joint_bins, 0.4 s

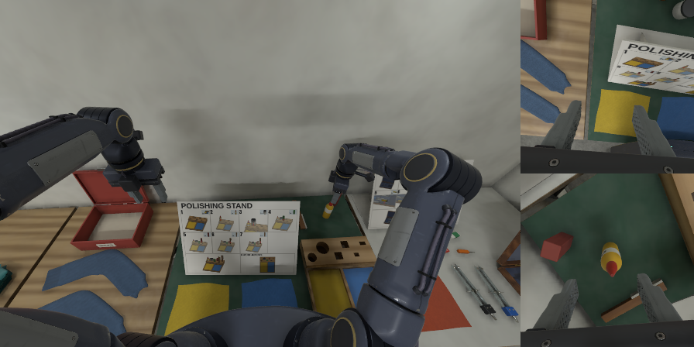R joints 20 46 8 73 -29 59 -65, 560 -357 156, 0 1 -100, -91 42 0, 64. L joints -10 7 -6 95 -20 79 8, 410 266 383, 0 0 -100, 0 -100 0, 55. Torso joints 595. Base. Camera 54 -6 811, 70 -5 -71, -7 -100 0

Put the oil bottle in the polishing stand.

132 152 120 135 120 97 136 149 128 128 128 128 128 128 128 129 128 128 128 128
